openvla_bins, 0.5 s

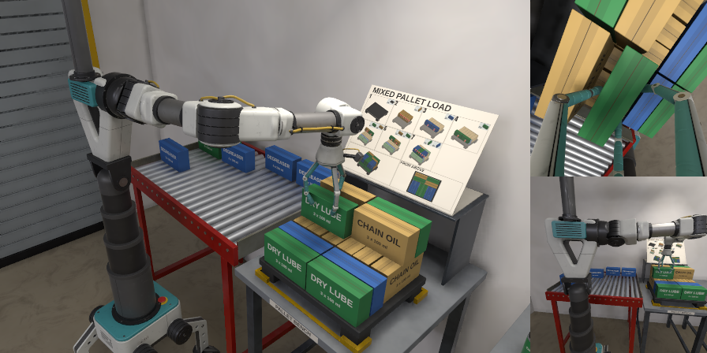R 191 84 1287, 2 88 47, -76 32 -57, 77, tips 0 -41 204, 41 23 200, -41 23 200. Base. Camera 1674, 0 -89 -46

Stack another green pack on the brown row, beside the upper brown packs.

128 129 128 128 128 128 173 128 119 129 150 146 128 106 146 128 128 128 128
